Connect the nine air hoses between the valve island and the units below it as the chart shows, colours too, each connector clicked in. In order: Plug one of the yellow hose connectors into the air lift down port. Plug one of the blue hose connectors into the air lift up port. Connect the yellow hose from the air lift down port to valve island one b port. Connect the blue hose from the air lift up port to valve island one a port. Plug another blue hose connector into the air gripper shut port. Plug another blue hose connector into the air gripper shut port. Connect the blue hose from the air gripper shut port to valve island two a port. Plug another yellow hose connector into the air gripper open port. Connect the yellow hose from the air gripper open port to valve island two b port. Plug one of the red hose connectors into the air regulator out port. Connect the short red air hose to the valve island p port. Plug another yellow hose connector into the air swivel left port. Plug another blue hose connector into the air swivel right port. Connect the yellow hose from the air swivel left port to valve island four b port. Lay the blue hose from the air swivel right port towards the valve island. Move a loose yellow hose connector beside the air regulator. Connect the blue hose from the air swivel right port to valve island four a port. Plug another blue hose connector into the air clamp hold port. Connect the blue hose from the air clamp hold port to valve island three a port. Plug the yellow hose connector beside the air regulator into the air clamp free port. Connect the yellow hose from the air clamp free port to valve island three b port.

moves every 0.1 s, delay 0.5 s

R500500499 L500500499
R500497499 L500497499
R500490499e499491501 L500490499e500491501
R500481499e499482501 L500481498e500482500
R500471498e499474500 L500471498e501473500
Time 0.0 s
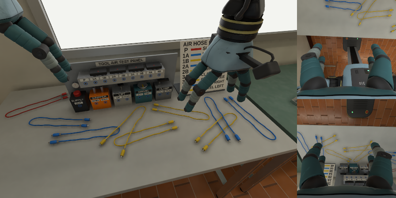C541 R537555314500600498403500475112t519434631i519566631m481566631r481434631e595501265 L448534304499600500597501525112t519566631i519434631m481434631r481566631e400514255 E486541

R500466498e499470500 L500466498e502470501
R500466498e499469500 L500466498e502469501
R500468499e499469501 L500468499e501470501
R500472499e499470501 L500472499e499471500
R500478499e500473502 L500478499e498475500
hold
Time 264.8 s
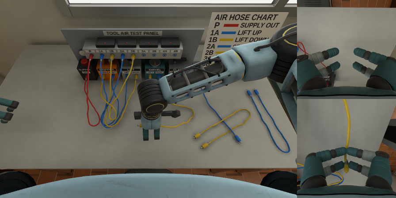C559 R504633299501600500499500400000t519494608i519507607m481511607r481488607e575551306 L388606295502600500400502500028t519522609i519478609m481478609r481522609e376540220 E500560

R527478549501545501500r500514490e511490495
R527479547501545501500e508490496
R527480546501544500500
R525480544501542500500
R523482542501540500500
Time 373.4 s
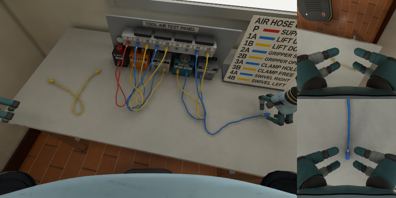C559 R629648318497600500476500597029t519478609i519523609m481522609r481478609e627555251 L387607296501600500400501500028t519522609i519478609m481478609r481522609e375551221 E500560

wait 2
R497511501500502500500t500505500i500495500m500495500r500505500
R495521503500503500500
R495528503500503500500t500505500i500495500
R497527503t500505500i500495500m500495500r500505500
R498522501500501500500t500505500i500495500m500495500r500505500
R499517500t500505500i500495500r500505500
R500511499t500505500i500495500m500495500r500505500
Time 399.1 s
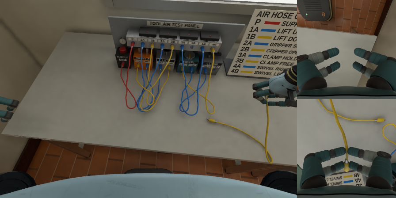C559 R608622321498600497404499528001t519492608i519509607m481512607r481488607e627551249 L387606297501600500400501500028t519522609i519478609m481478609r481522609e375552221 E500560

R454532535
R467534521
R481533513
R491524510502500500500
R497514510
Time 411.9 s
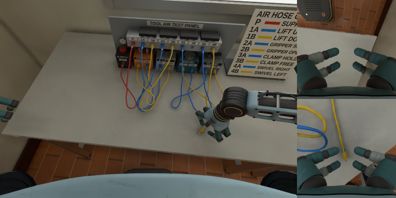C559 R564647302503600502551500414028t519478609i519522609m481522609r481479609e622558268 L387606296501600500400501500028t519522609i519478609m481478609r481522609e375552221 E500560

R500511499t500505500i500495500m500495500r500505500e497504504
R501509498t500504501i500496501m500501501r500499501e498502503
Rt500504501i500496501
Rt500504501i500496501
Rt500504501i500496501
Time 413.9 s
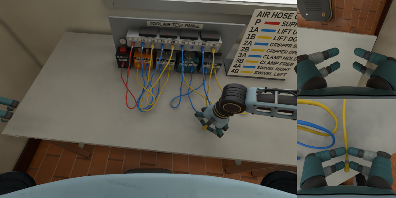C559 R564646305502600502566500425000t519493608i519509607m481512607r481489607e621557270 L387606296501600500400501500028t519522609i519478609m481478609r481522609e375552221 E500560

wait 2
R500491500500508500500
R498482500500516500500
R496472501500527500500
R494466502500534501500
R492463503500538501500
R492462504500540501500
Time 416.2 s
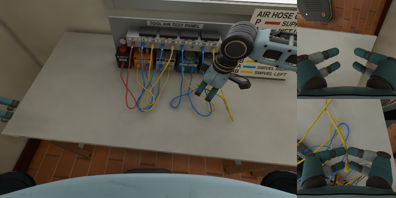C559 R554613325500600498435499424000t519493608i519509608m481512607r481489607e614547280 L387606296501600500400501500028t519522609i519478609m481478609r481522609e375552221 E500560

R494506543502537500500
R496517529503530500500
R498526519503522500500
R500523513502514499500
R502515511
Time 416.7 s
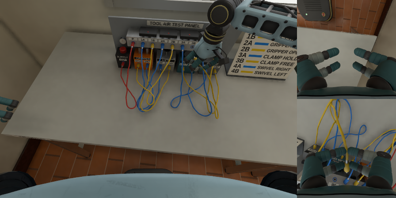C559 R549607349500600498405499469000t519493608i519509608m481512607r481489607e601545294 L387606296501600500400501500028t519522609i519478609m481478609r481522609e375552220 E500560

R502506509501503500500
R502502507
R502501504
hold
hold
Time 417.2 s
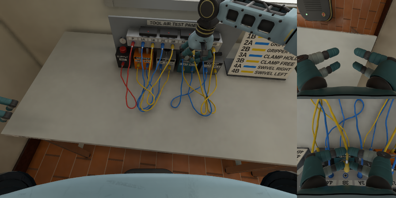C559 R546613362500600500400500507000t519493608i519509608m481512607r481489607e592548299 L387606296501600500400501500028t519522609i519478609m481478609r481522609e376552220 E500560

hold
hold
hold
R501499503
R502499506
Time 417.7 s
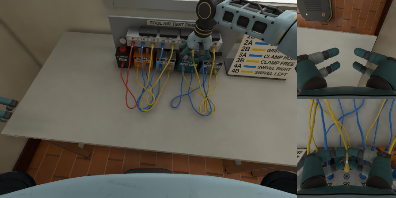C559 R547615365500600501400500510000t519493608i519509608m481512607r481489607e590549301 L387606296501600500400501500028t519522609i519478609m481478609r481522609e376552220 E500560

R502499509
R503499511
R502500512
R503500513
R503500513
R504500513
R504501511
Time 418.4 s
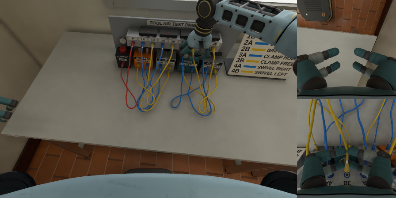C559 R547615367500600501400500510000t519493608i519509608m481512607r481489607e588549301 L387606296501600500400501500028t519522609i519478609m481478609r481522609e376552220 E500560

R503502510
R503501507i500486489
R503499505
R503500502
R502500499
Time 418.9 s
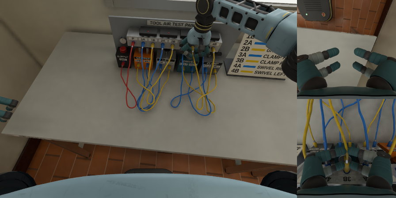C559 R548614372500600501400500509000t519493608i519509608m481512607r481489607e584550304 L387606297501600500400501500028t519522609i519478609m481478609r481522609e376552221 E500560

R501501497
R501501496
R501501496
hold
hold
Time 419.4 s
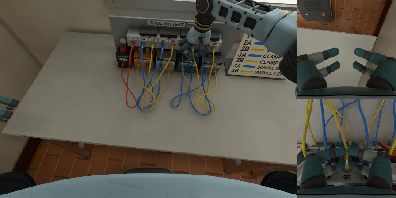C559 R548614373500600502400500509000t519493608i519509608m481513607r481489607e583551305 L387606297501600500400501500028t519522609i519478609m481478609r481522609e376552222 E500560

R501500497500500500500
hold
hold
R501498497i500487490
R501495497t500503496i500492493m500491494r500507494
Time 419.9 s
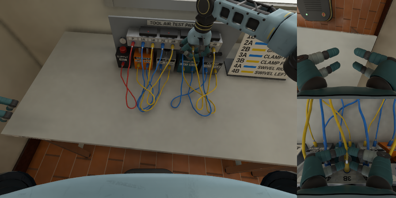C559 R548615371500600501400500510000t519493608i519509608m481513607r481489607e585550303 L387606296501600500400501500028t519522609i519478609m481478609r481522609e376552220 E500560

R502486495t500493500i500503499m500501499r500497500e502491499
R505476491t500486501i500512501m500508501r500490502
R515472481499499500500t500486502i500514502m500510502r500489502
R528475469499498500500m500509502
R543484455499497500500i500505501m500505501r500495501
R554491443499497500500t500499500
R559496435499497500500e566496445
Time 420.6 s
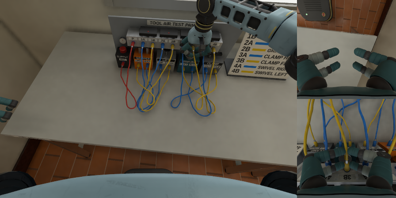C559 R548613370500600501400500509004t519490607i519510607m481513608r481488607e585550302 L387606296501600500400501500028t519522609i519478609m481478609r481522609e376552219 E500560

R559498431498497501500
R558500429
R558501428498497500500
R558501428498497500500
R559500428
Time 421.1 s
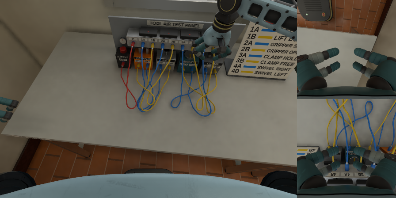C559 R561606357500600501400500507028t519478609i519522609m481522609r481478609e600545294 L387606296501600500400501500028t519522609i519478609m481478609r481522609e376552220 E500560

R559500429498498500500
R559501430498498500500
R557502431497497500500
R554503435e499515421
R546503444498498499500
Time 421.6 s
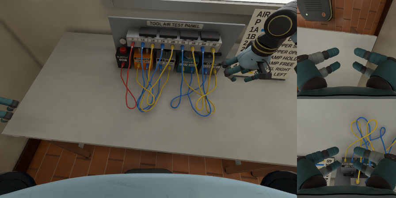C559 R583606331500600501400500503028t519478609i519522609m481522609r481478609e622547268 L387607296501600500400501500028t519522609i519478609m481478609r481522609e375552221 E500560

R537502456
R524502471
R514501484
hold
hold
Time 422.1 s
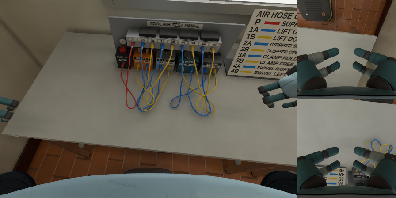C559 R604606306499600500400499500028t519478609i519522609m481522609r481478609e628551236 L387606297501600500400501500028t519522609i519478609m481478609r481522609e375552221 E500560

hold
hold
hold
hold
hold
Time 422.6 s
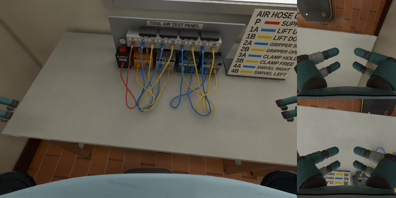C559 R612607297500600499400500499028t519478609i519522609m481523609r481478609e626554222 L387606297501600500400501500028t519522609i519478609m481478609r481522609e375552221 E500560

hold
hold
hold
hold
hold
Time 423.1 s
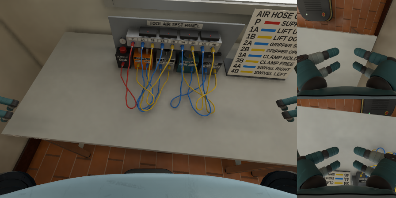C559 R612607297500600499400500499028t519478609i519522609m481522609r481478609e626554222 L387606297501600500400501500028t519522609i519478609m481478609r481522609e375552221 E500560

hold
hold
hold
hold
hold
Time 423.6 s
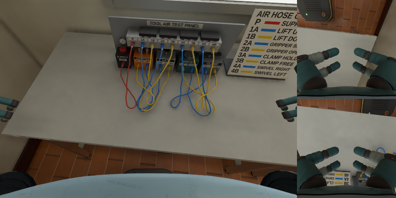C559 R612607297500600499400500499028t519478609i519522609m481522609r481478609e626554222 L387606297501600500400501500028t519522609i519478609m481478609r481522609e375552221 E500560

done
